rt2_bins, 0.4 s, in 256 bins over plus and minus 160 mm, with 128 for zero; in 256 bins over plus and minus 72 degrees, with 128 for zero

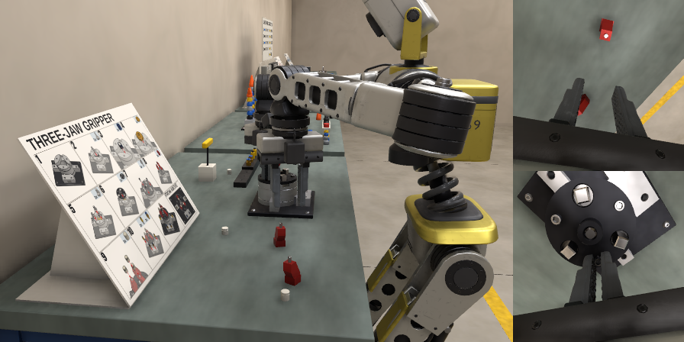R 364 19 947, 0 0 -100, -88 48 0, 8. L 296 300 980, 0 0 -100, -95 -30 0, 36. Base. Camera 242 1135 1257, 13 -96 -26, -99 -13 0

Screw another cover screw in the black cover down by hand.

0 128 129 128 127 128 49 255 128 128 128 128 128 128 172 128 128 128
